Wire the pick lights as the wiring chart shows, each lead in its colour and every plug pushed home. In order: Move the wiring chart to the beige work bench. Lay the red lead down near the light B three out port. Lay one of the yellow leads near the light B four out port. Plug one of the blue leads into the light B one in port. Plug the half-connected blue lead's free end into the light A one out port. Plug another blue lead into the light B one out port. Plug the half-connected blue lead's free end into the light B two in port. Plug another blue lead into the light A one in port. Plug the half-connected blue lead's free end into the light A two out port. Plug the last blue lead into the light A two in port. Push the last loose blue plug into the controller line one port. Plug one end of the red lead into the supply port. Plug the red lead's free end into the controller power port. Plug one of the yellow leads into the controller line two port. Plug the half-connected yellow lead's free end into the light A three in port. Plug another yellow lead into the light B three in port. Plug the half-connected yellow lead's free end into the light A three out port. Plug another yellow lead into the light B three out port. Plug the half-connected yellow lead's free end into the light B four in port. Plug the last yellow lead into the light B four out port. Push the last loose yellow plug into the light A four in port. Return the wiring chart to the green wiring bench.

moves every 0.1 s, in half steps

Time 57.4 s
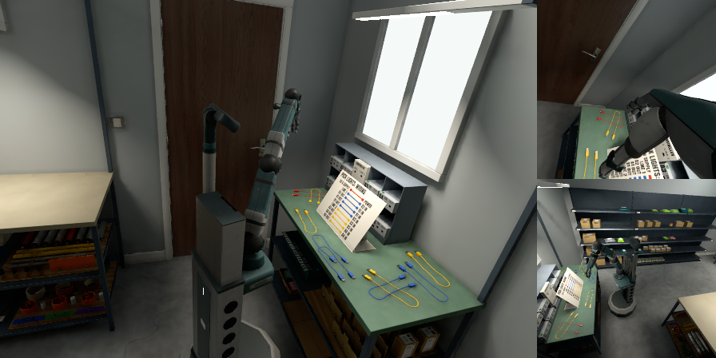C525 R541606630500600500536500593096t515488623i521606624m504606625e514622548

hold
E506500
E522499
E546499
E573498
E599497
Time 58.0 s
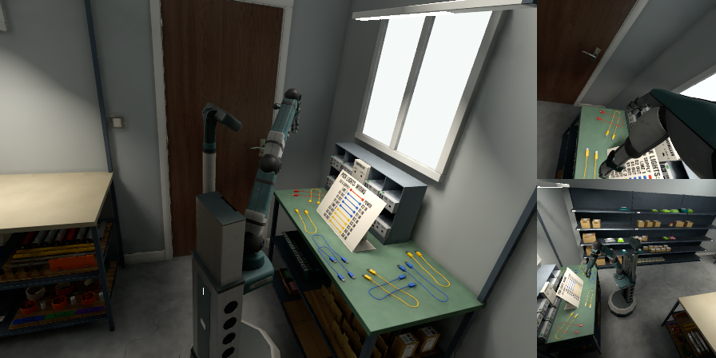C525 R541606630500600500536500593096t515488623i521606624m504606625e514622548

E623496
E642495
E658495
E667495
E672495
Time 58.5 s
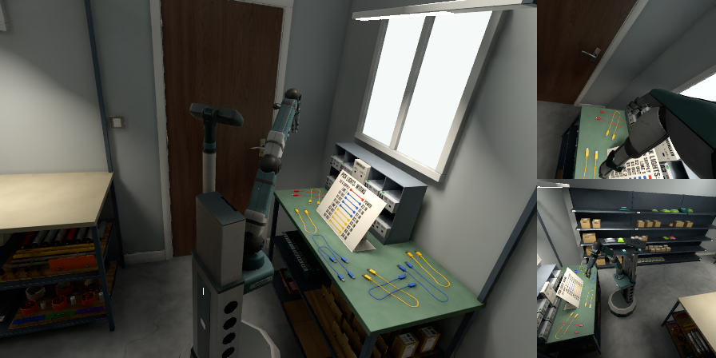C525 R541606630500600500536500593096t515488623i521606624m504606625e514622548

E671494
E665494
E653495
E637496
E615497
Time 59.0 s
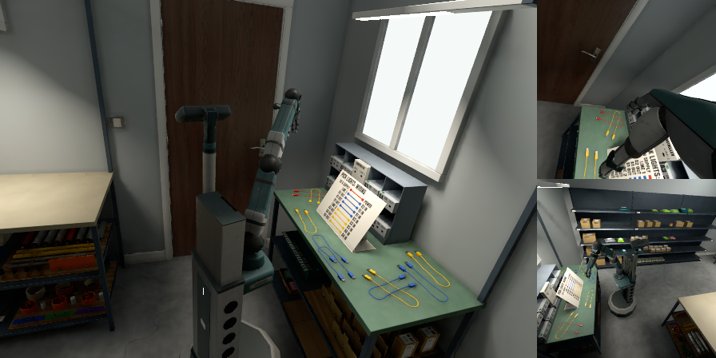C525 R541606630500600500536500593096t515488623i521606624m504606625e514622548

E590497
E562498
hold
hold
hold
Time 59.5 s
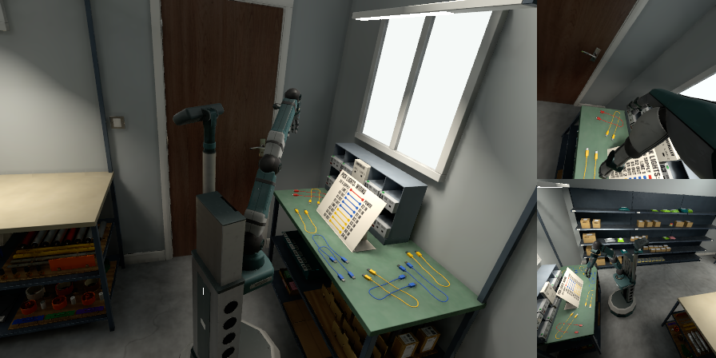C525 R541606630500600500536500593096t515488623i521606624m504606625e514622548

hold
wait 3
E498500
E488501
E471502
E449504
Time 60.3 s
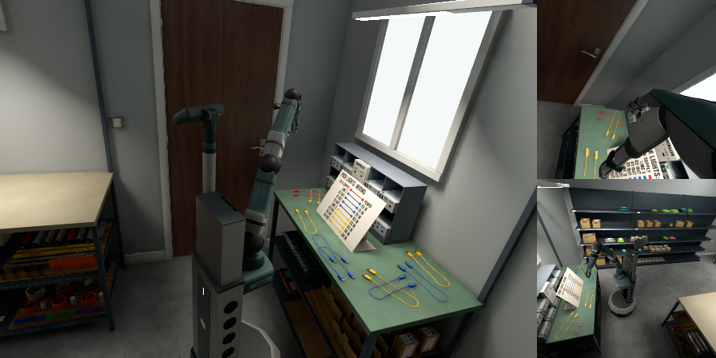C525 R541606630500600500536500593096t515488623i521606624m504606625e514622548

E426506
E404508
E383510
E364512
E348513
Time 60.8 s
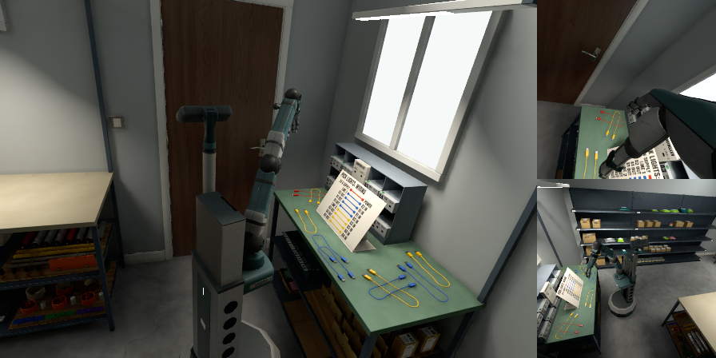C525 R541606630500600500536500593096t515488623i521606624m504606625e514622548

E335514
E326515
E320516
E317516
E318516
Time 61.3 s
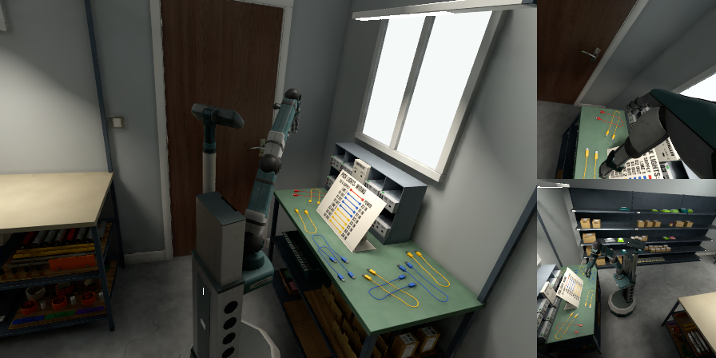C525 R541606630500600500536500593096t515488623i521606624m504606625e514622548

E322515
E330514
E341513
E355512
E372511
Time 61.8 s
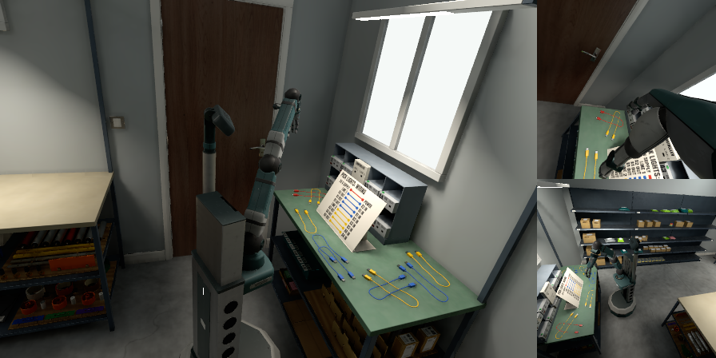C525 R541606630500600500536500593096t515488623i521606624m504606625e514622548

E391510
E413508
E436505
E461503
hold
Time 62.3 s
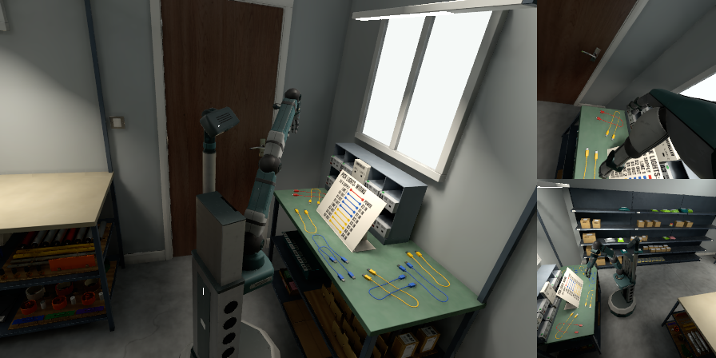C525 R541606630500600500536500593096t515488623i521606624m504606625e514622548

hold
hold
hold
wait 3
R500496500e500496500
R500484500e500484500
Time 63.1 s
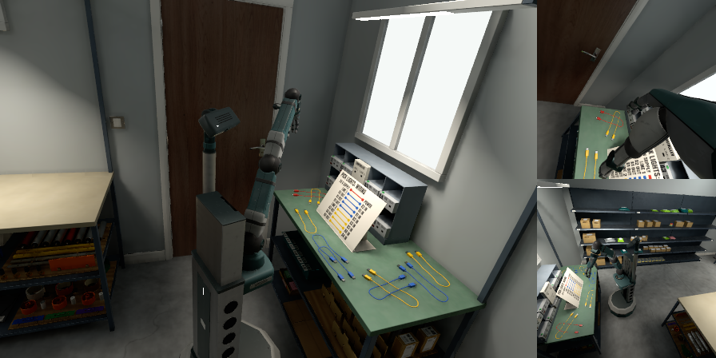C525 R541606630500600500536500593096t515488623i521606624m504606625e514621548

R500472500e500470500
R500460500e503466508
R500450500e512478534
R500446500e515484541
R501452502e509472524
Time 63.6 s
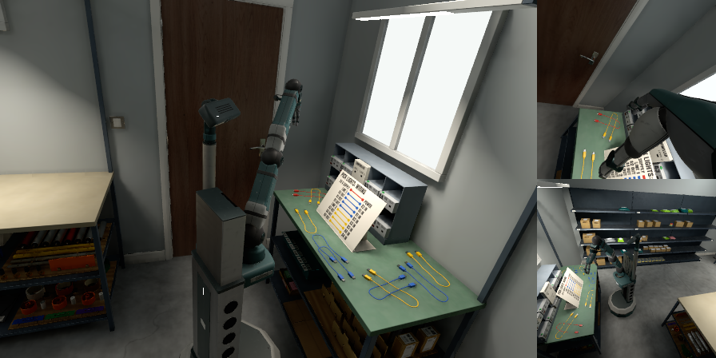C525 R541594631500600500536500593096t515488623i521606624m504606625e516615554

R501456497e499454498
R501456497e499456498
R500456500e499454496
R501458502e498454494
R500456500e500458500
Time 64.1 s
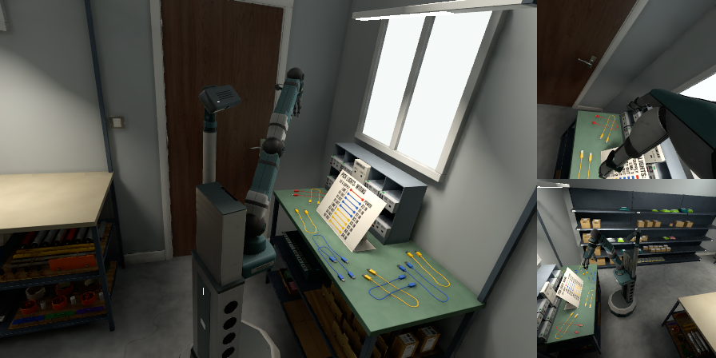C525 R541582630500600500536500593096t515488623i521606624m504606625e516602553

R500456500e500458500
R501456502e499454496
R500460500e493446481
R499468498e485434459
R499480498e488452466
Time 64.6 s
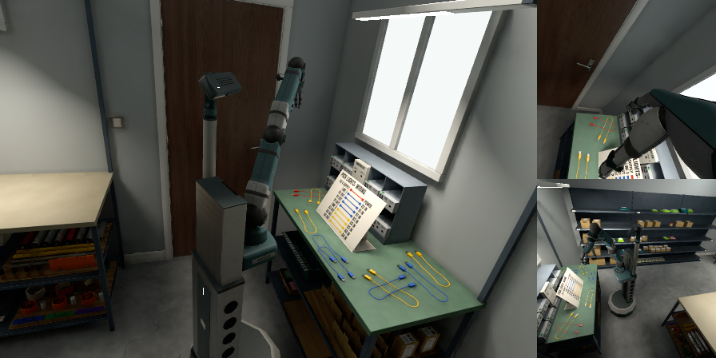C525 R541572631500600500536500593096t515488623i521606624m504606625e515588549

Re496482489
hold
hold
hold
hold
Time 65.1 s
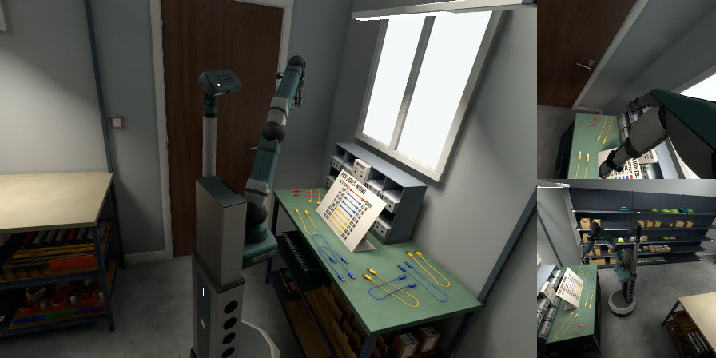C525 R541570630500600500536500593096t515488623i521606624m504606625e514586548

B500500504
B500500512
B500500523
B500500533
R498498501 B500500543
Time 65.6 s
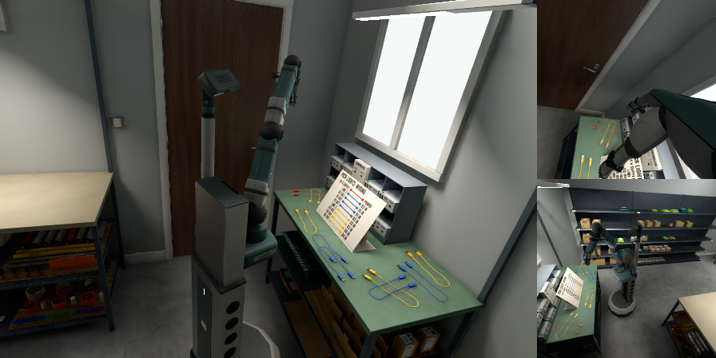C525 R533570634500600500530500595096t515488623i521606624m504606625e511586549

B500500551
B500500558
B500500565
B500500571
R498500498 B500500575
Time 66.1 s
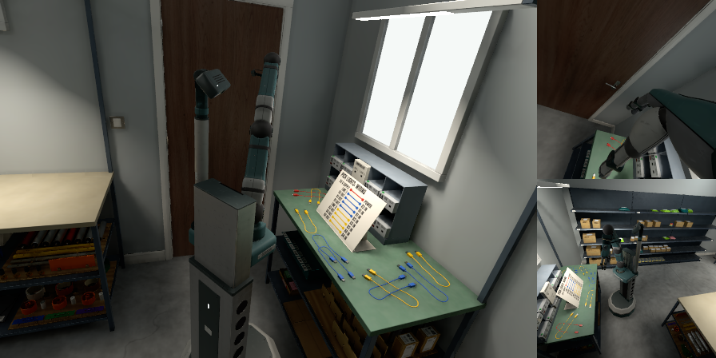C525 R502570640500600500507500600096t515488623i521606624m504606625e500586554

B500500577
B500500579
B500500579
B500500578
B500500575
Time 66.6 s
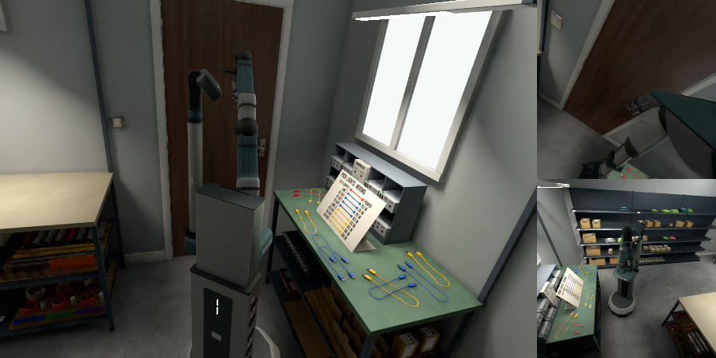C525 R461570638500600500477500597096t515488623i521606624m504606625e484586555

B500500572
B500500567
B500500560
B500500552
R502500501 B500500545
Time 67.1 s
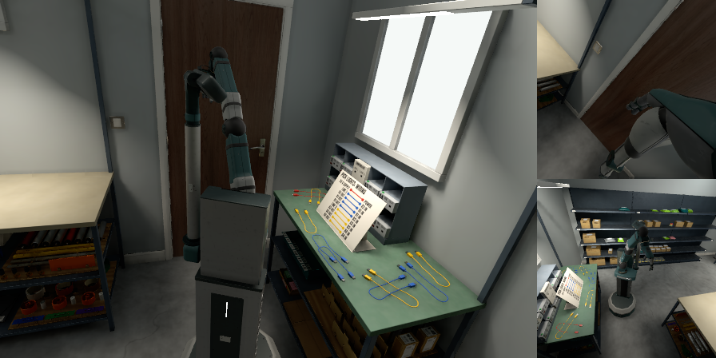C525 R429570628500600500455500589096t515488623i521606624m504606625e472586552

B500500536
B500500525
R502498501 B500500515
R503498502 B501500506
B509500501
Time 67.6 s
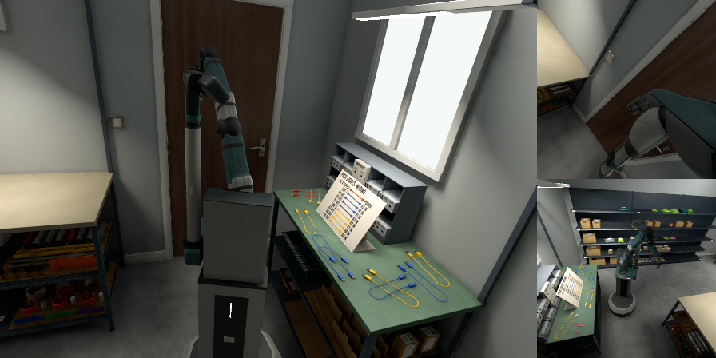C525 R418570623500600500447500585096t515488623i521606624m504606625e467586552

B523500499
B538500499
B549500500
B556500500
B557500500
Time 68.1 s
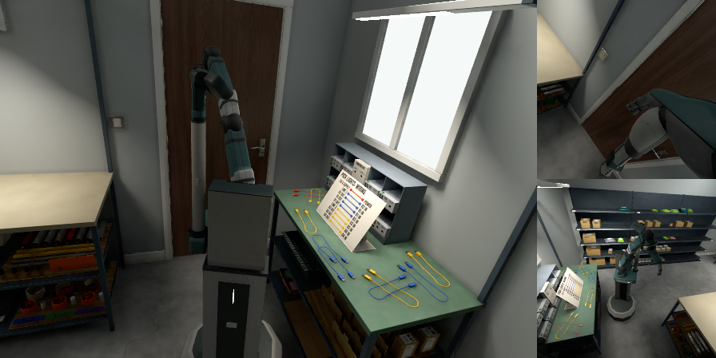C525 R419570644500600500447500585096t515488623i521606624m504606625e468586573

B553500500
B545500501
B534500501
B519500500
B505500495
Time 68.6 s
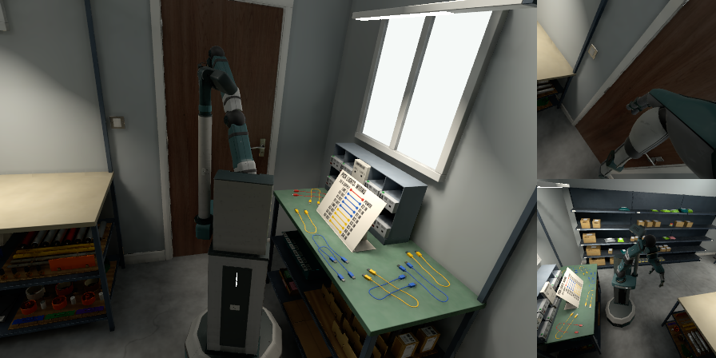C525 R420570666500600499447500585096t515488623i521606624m504606625e469586594

B499500484
B499500467
R504502505 B500500451
B500500440
B500500434
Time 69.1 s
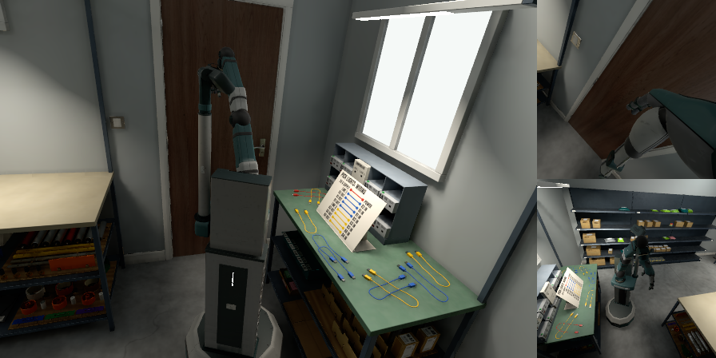C525 R438570674500600500459500591096t515488623i521606624m504606625e477586596

R501498498 B500500434
B500500439
B500500448
B500500461
B500500478
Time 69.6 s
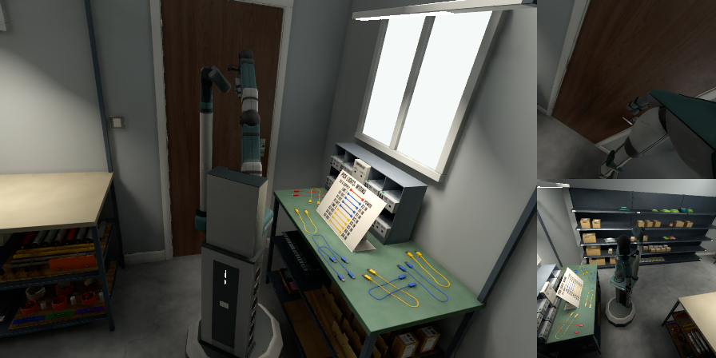C525 R465570681500600500478500598096t515488623i521606624m504606625e487586598

R498500500
R496500499
hold
hold
hold
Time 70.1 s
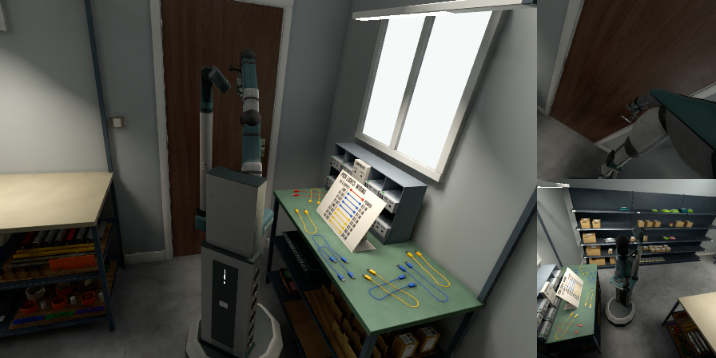C525 R467570682500600500481500598096t515488623i521606624m504606625e488586598

R522508490498504500500t500510501i500490501m500489500
R549520480498510500500t500511501i500488501m500488500
R579530464498518500500t500514501i500487500m500488500
R601540456496522499500t500503500i500501500m500499500
R612544456494526499500t500512501i500494501m500496500
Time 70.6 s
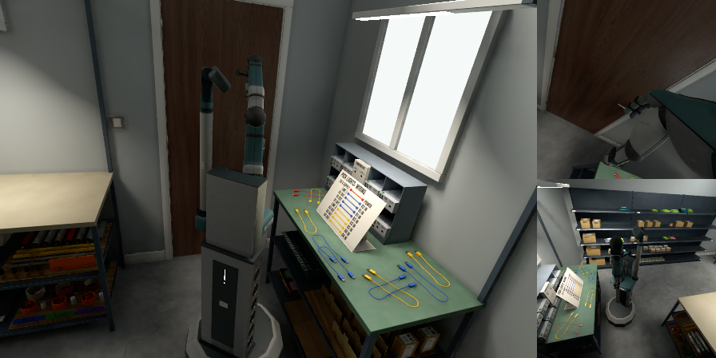C525 R482577675500600497492503600077t515501625i521593625m504594625e494579578

R616544455494528499500t500504500i500495500m500495500
R618544454496530499500i500497500m500495500
R621542452496530499500i500499499m500497500
R622542455494532499500t500513500i500493500m500495500
R622544457494532501500t500500499i500499500m500499500
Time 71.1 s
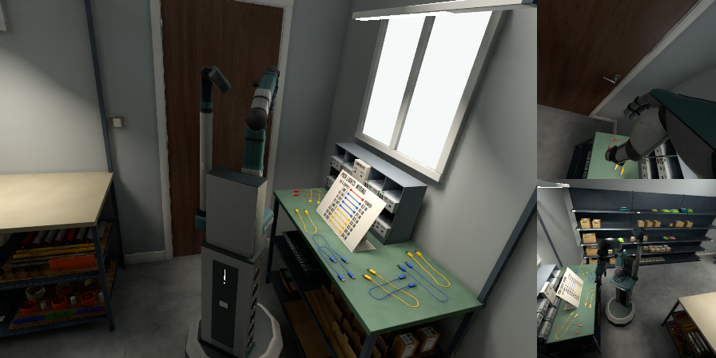C525 R512589663498600493520507598064t515508625i521587625m504588625e496576560

R622546455494532501500t500497500
R625546453494534499500
R623544451496534501500t500497500
R623544451494534501500
R623544451494532501500
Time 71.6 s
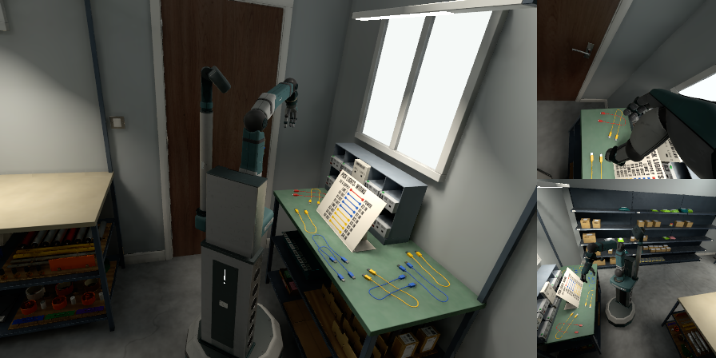C525 R542602651493599489549513586067t515506625i521588626m504588625e494576556

R623544451496532501500
R623546449496532501500
R623548449496530501500
R623546449496530501500
R622544446495528503500
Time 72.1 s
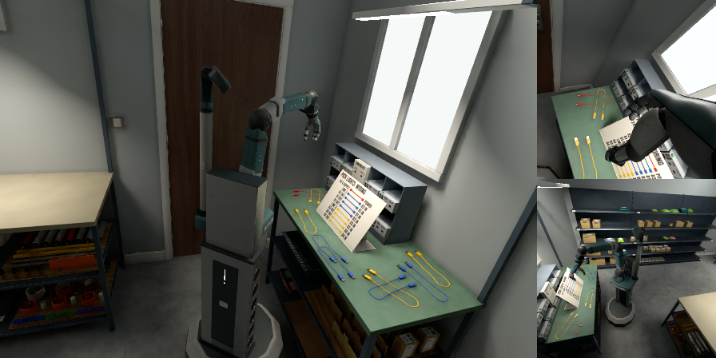C525 R572614639487598488572518568067t515506624i521588626m504588625e499576562

R622544446495526503500
R622546448498526502500
R622546448498524502500
R620546448497522503500
R620548448497520503500
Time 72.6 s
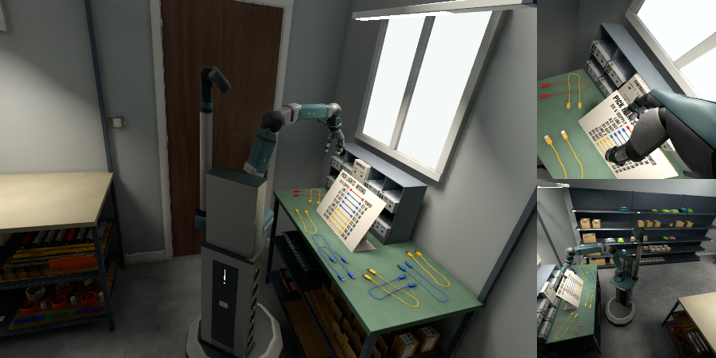C525 R600625627481598489584522550067t515506624i521588626m504588625e515579570

R620548448497520503500
R616546447497518503500
R615546449498518502500
R615548449500516502500
R613546451499514504500
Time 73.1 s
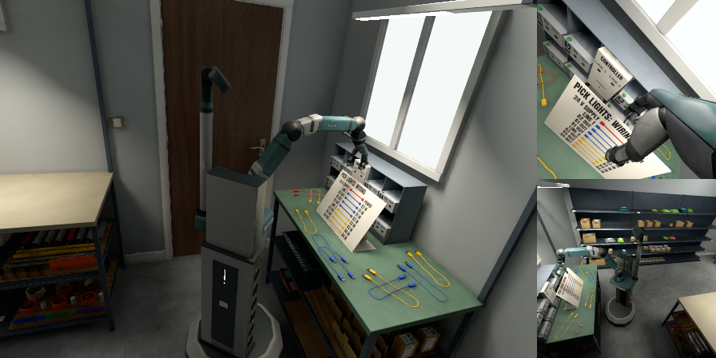C525 R633639613474596491590527533068t515506624i521588626m504588625e539590575

R592538460499512504500
R567528471500508502500
R539516482
R521508488500502498500
hold
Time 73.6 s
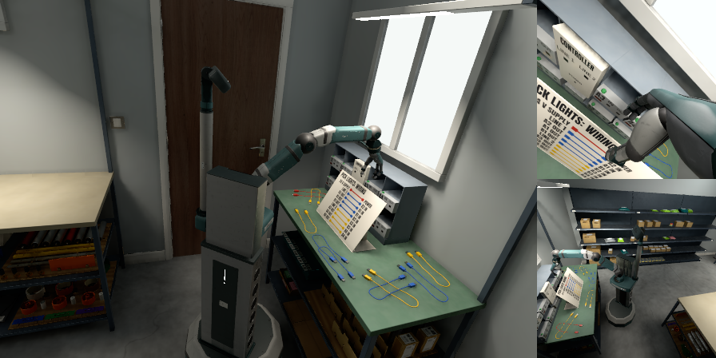C525 R649646607472596492592530526068t515506624i521588626m504588625e554602576

hold
R500500500
hold
R500502500t500505500i500496500m500495500
R493518503
R488534508500498500500
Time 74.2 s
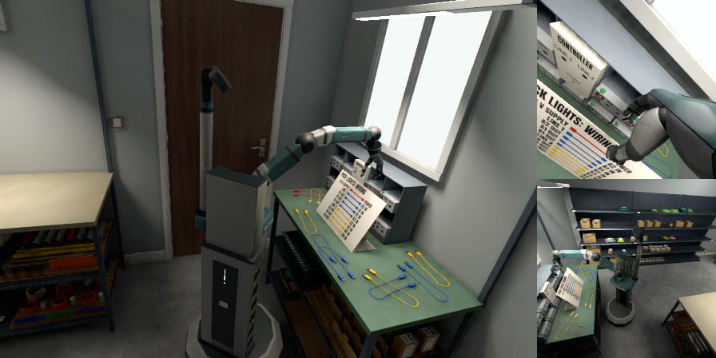C525 R649648607472596492592529526061t515509624i521585626m504585625e553601575

R484546509t500504500
R482550508500498500500t500511499i500493499m500496499
R483548504500498500500t500503500i500498500m500498500
R485542503t500497500m500501500
R488538499
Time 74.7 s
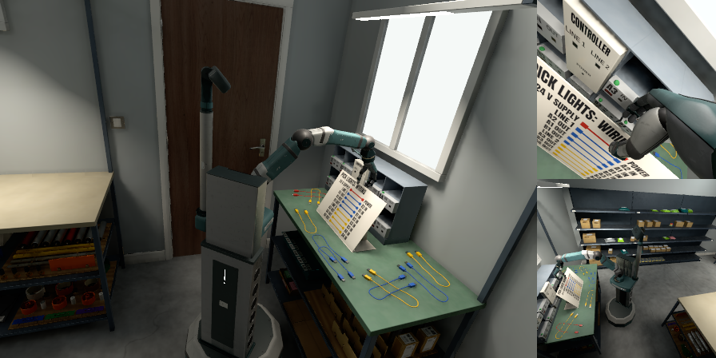C525 R645660608472596492592529528052t515515624i521582626m504582625e549597575

R488534497i500501500
R491528496
R493522496
R497512497
hold
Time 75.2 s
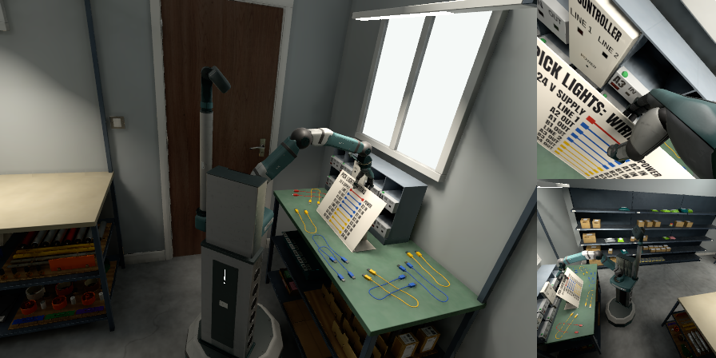C525 R643667608472596492592529528057t515511624i521583626m504583625e548596575

R500500500
Rt500505500i500495500m500495500
hold
Rt500505500i500495500m500495500
Rt500504500i500495500m500495500
Rt500504500i500495500m500495500
